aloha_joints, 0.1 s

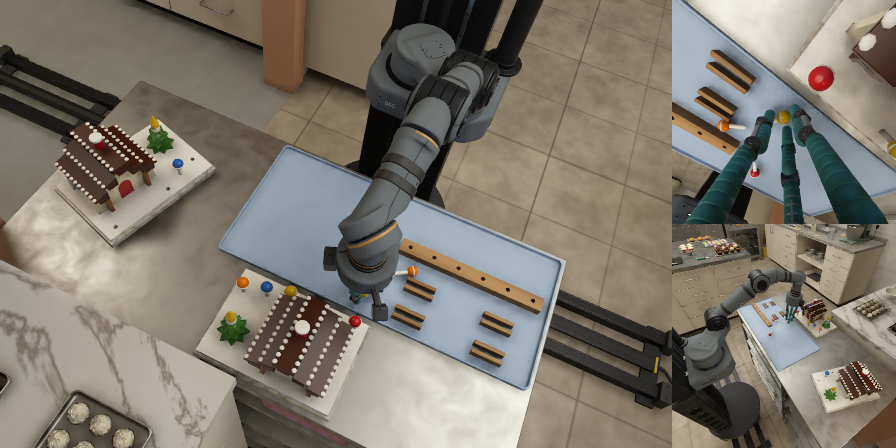R joints -50 53 53 55 -29 98 66, 593 106 28, -17 3 -99, 97 -16 -17, 29. Torso joints 653. Base. Camera 1061 177 1008, -50 -16 -85, -43 90 8
[-0.874, 0.921, 0.918, 0.962, -0.507, 1.718, 1.154, 0.23, 0.653, 0.000, 0.000, 0.000]

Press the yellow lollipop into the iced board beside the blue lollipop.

[-0.880, 0.932, 0.921, 0.960, -0.500, 1.716, 1.192, 0.23, 0.653, 0.000, 0.000, 0.000]
